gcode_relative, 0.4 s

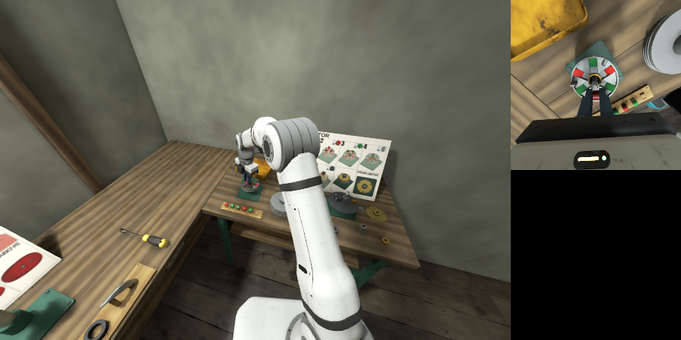R 618 236 91, 0 0 -100, -68 -73 0, 12. Base. Camera 9 156 662, 77 5 -63, 7 -100 0

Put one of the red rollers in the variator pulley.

G91 G1 X0.2 Y0.1 Z-9.6 A-0.3 B0.0 C-0.2 S0.0
